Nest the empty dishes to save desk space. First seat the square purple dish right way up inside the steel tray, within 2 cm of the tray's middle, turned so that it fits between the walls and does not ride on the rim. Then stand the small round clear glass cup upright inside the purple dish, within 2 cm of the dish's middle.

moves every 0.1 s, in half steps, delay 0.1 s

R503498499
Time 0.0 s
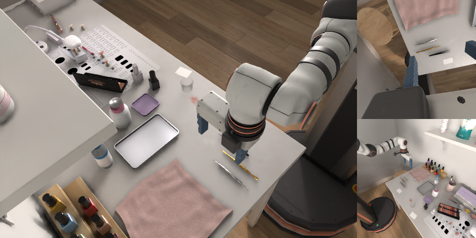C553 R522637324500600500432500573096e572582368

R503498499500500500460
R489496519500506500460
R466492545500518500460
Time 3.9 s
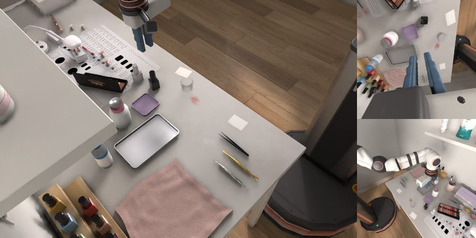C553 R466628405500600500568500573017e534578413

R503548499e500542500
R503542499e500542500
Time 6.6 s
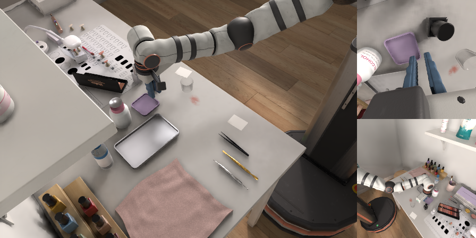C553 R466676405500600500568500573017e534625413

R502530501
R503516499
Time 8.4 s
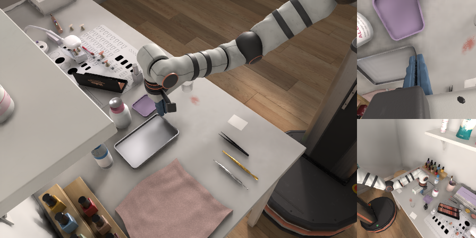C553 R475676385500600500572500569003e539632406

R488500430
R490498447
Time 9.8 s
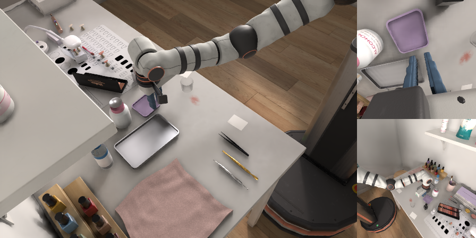C553 R468675396500600500569500572018e535626406

R495498555500498500500
R499498530
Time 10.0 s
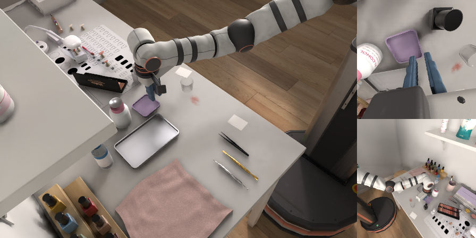C553 R467675403500600500568500573018e534626412

hold
hold
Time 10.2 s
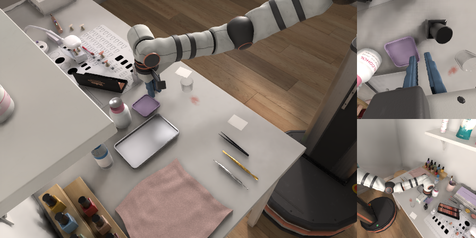C553 R466675406500600499568500573018e534625414

R503498499
hold
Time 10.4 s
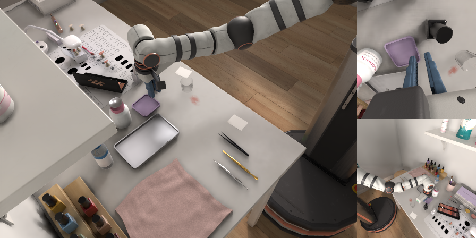C553 R466675406500600500568500573018e534625414

hold
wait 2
R503518499
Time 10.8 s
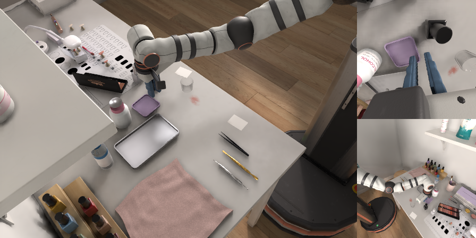C553 R466675406500600500568500573018e534625414

R502536501
R500538500
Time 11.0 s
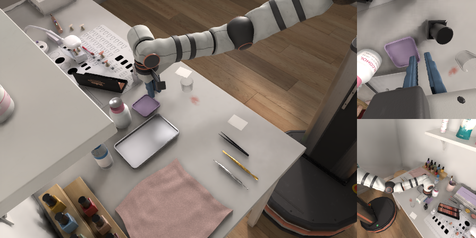C553 R466677406500600500568500573018e534625413

R501530498
R503516499
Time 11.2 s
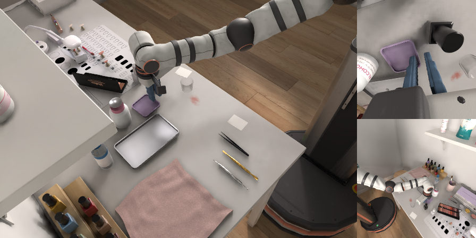C553 R466682406500600500568500573018e534625412

hold
hold
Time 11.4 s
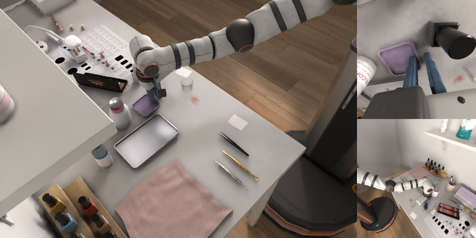C553 R466684406500600500568500573018e534625411

R504500500500500500482
hold
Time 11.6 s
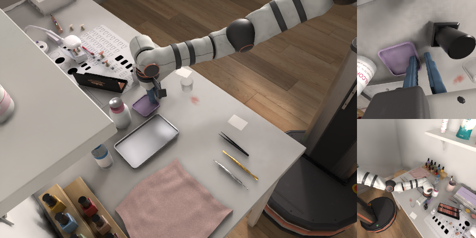C553 R466684406500600500568500573018e534625411

hold
hold
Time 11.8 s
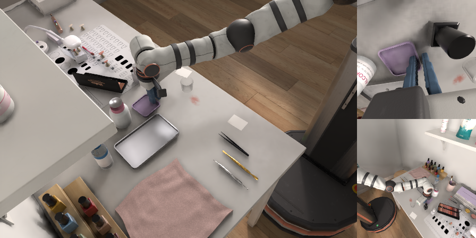C553 R466684406500600500568500573005e534625411

hold
hold
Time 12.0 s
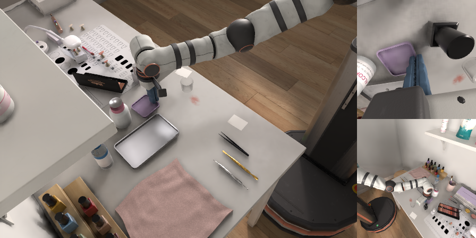C553 R466684406500600500568500573002e534625411

R503490499
R504480498
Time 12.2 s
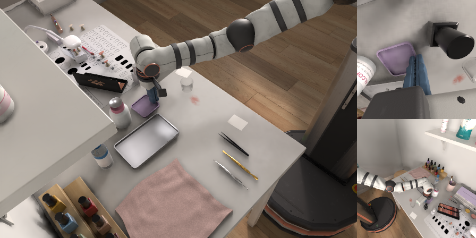C553 R466684406500600500568500573001e534625411

R505476496
R508476495
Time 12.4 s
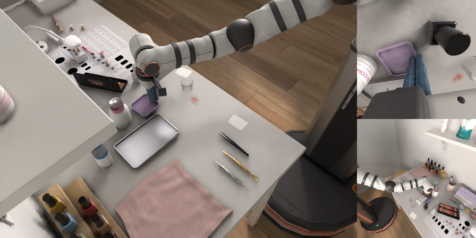C553 R466682406500600500568500573001e534626412

R508476491
R509480489
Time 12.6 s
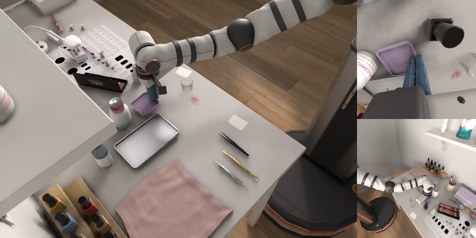C553 R467679405500600500568500573001e535626413

R508488491500500500500
hold
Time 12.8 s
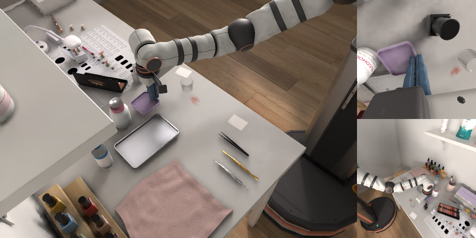C553 R467677404500600500568500573001e535626413

hold
hold
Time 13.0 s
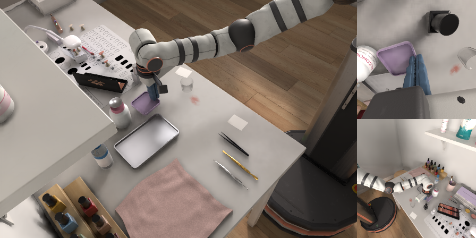C553 R467677404500600500568500573001e535627413

hold
R512496484500502500500
R523494465
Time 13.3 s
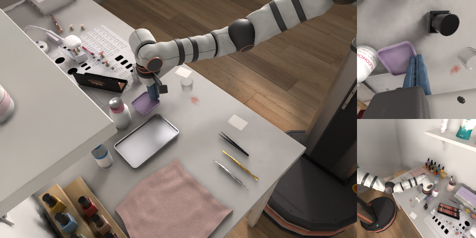C553 R467677404500600500568500573001e535627413

R531496448500504500500
R532500438500506500500
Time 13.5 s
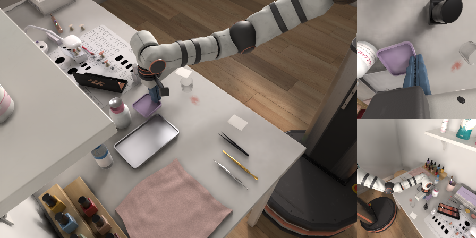C553 R469676400500600500569500572001e536629413

R522500432
R510500429498504499500
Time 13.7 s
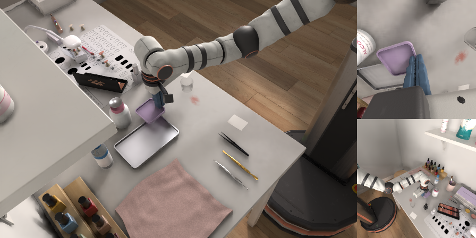C553 R473676393500600500571500571001e538631410

R496498428
R489498433499504502500
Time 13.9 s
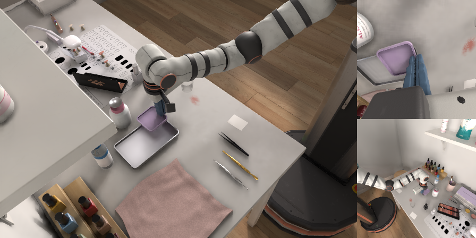C553 R474677385500600500572500570001e539631404

R489496444
R491496457
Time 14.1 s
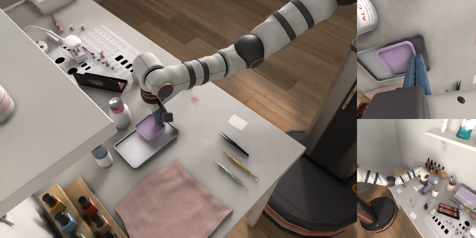C553 R473677378501600500573500569001e538627396

R495496476
R500498493
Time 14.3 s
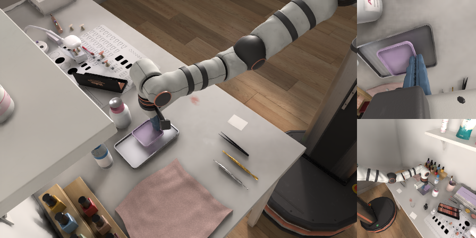C553 R471677373500600500573500568001e537623392

hold
hold
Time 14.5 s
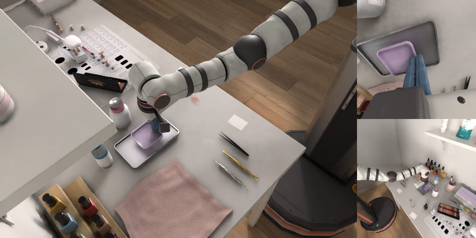C553 R471676372500600500573500568001e536622391

hold
hold
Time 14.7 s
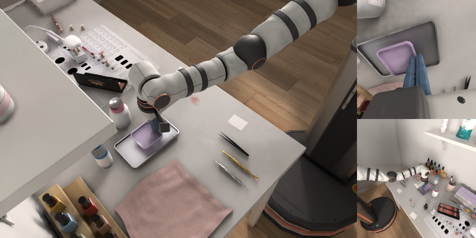C553 R471677372500600500573500568001e536622391

hold
hold
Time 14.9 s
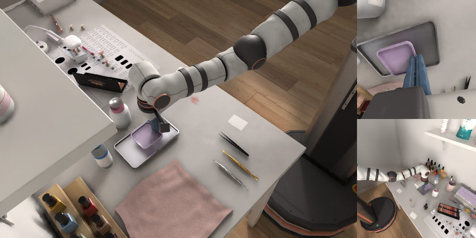C553 R471677372500600500573500568001e536622391

hold
R503514499
R503530499
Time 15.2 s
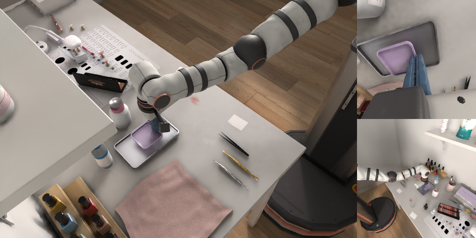C553 R471677372500600500573500568001e536622391

R503528499
R503516499502500501514
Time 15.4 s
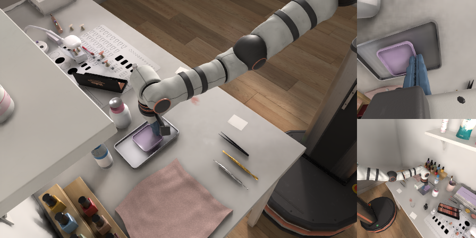C553 R471681372500600500573500568001e536622390

R503506499502500501506
hold
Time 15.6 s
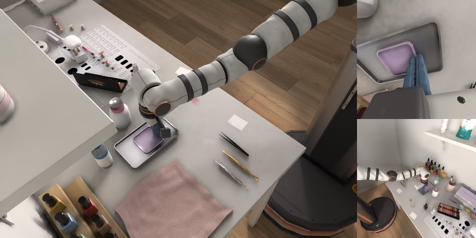C553 R471683372500600500573500568005e536621390

hold
hold
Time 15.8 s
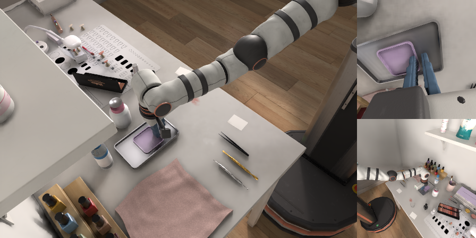C553 R471683372500600500573500568012e536621389

hold
hold
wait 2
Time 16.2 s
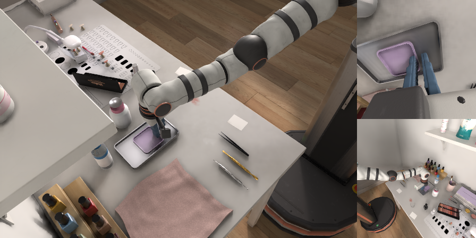C553 R471683372500600500573500568012e536621389

hold
hold
hold
